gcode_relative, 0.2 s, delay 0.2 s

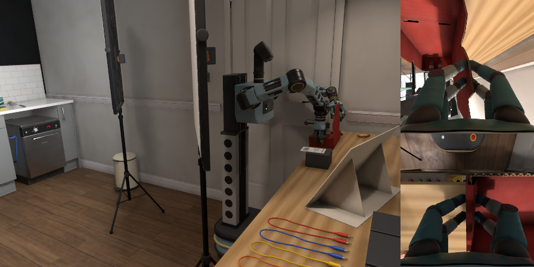R 408 67 861, 0 1 -100, -1 100 1, 11, tips 19 -8 129, 19 20 130, -19 20 129, -19 -8 129. L 478 306 965, 35 -69 -63, 94 29 21, 0, tips 19 7 131, 19 -7 131, -19 -7 130, -19 6 132. Base. Camera 742 -1769 1392, -52 82 -25, 85 53 -4

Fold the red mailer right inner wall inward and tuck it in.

T1 G91 G1 X0.0 Y0.0 Z0.0 A0.0 B0.0 C0.0 S0.0
T1 M100 (thumb) 0.0 3.1 -2.5
T1 M100 (index) 0.0 -6.2 -3.5
T1 M100 (middle) 0.0 -5.6 -2.6
T1 M100 (ring) 0.0 5.6 -4.4
T2 G91 G1 X0.0 Y0.0 Z0.0 A0.0 B0.0 C0.0 S0.4
